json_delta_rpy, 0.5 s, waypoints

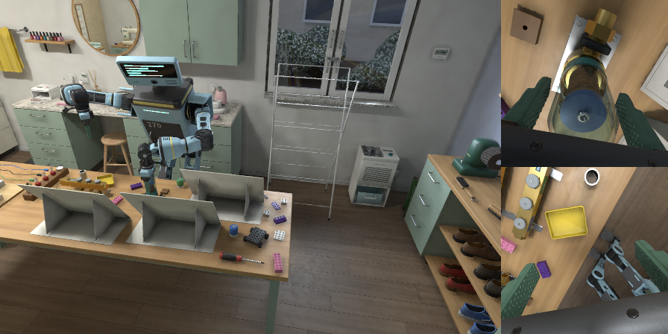R 406 -288 324, 1 -1 -100, -71 -70 0, 110. L 532 136 116, 1 0 -100, 97 24 0, 74. Base. Camera 1709 948 1057, -84 -19 -52, -24 97 3

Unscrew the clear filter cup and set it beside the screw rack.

{"right": {"position": {"x": 0.4, "y": 0.0, "z": -0.6}, "rotation": {"roll": 0.0, "pitch": 0.1, "yaw": 0.0}}, "left": {"position": {"x": -0.9, "y": 0.1, "z": -5.1}, "rotation": {"roll": 0.0, "pitch": 0.1, "yaw": -8.7}}, "base": {"forward": 0.0, "left": -0.2, "turn_left": 0.0}}
